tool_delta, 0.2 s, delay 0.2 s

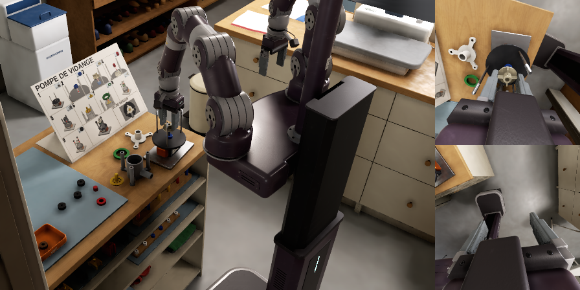R 246 850 1540, 0 100 0, 67 0 74, 94. L -111 1028 1412, 0 100 0, 86 0 -51, 41. Base. Camera 1159, 4 62 78, 100 -6 0

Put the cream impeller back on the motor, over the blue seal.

R500500500500500500500 L501499507500500500491 B500500500
